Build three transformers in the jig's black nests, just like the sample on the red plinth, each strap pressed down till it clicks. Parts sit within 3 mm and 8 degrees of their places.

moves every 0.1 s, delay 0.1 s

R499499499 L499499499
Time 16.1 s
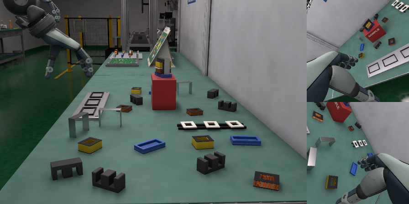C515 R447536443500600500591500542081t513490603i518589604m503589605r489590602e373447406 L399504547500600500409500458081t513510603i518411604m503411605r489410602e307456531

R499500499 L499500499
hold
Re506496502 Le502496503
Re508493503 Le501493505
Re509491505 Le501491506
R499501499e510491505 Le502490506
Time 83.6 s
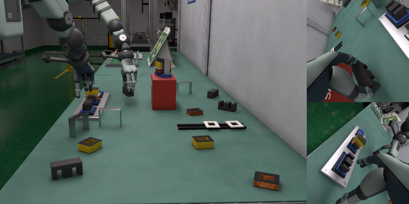C515 R443561499502600500514500599081t513490603i520588605m506589605r492534555e414458439 L472569558500600500462500592060t513494605i520422606m505422606r491466549e425470614

R501497466500509501500 L453472488500515501500r500499498
R502496465500508501500 L453473489500515501500e490474504
R501498465500508501500 L454478490500514500500
R500503466500508500500 L457487492500511500500
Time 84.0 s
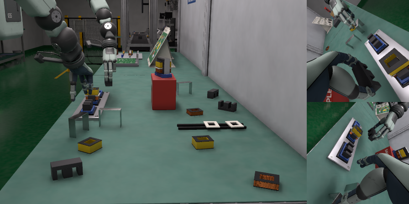C515 R444560484501600500526500597081t513490603i520588605m506589605r492534555e405457431 L453557553500600500483500598060t513494605i520422606m505422606r491465547e421457616

R500511471500507500500 L470501494499508501500
R501518478500505501500 L484513497499505501500
R500518489499503501500 L494516500
R500514498 L499511501
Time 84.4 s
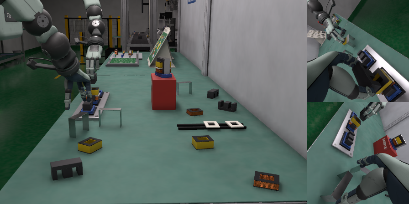C515 R445564472500600501535499594081t513490603i520588605m506589605r492534555e400461426 L440557550500600500495500600060t513494605i520422606m505422606r491465547e420455615

R499507502 L499504502500500500500
hold
Lt500476497i500512500r500499500
hold
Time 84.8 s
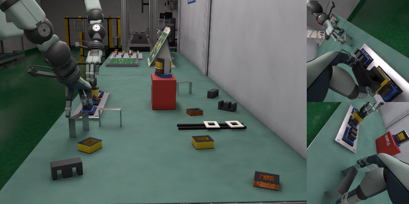C515 R445568471500600500536500593081t513490603i520588605m506589605r492534555e402463426 L440560550499600500496500600060t513494605i520422606m505422606r491465547e421457615

R499499500
L499500502500501498500
L498501503500502497500
L497501503
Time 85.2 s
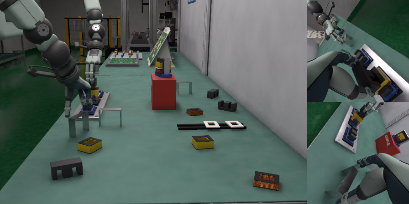C515 R445568471500600500536500593081t513490603i520588605m506589605r492534555e402463426 L440560550500600500496500600060t512494605i520422605m505422606r491464547e421457615

L498502501
L499503501
L499504501
L499505501
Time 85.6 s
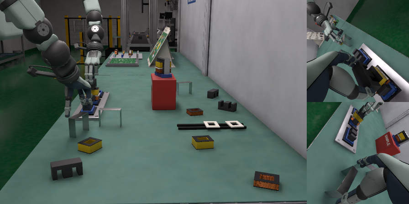C515 R445568471500600500536500593081t513490603i520588605m506589605r492534555e401463426 L439562551502600500497500600060t512494605i520422605m505422606r491464547e422458615

L499505501
L499505501
L499504501
L499504501
